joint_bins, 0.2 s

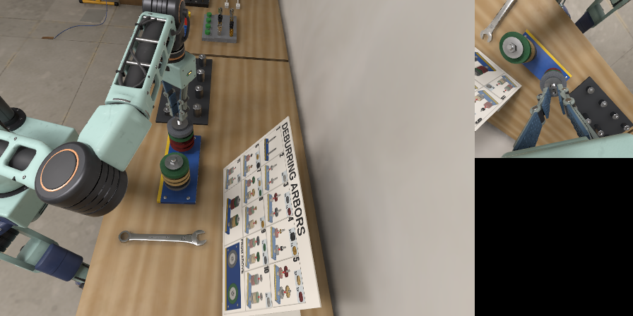R joints 18 75 108 109 -69 101 -158, 367 267 191, 0 0 -100, -96 28 0, 18. Torso joints 331. Base. Camera 600 -221 758, -6 56 -83, 97 23 9

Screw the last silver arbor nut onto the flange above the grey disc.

129 130 125 130 126 126 128 15 128 128 128 128
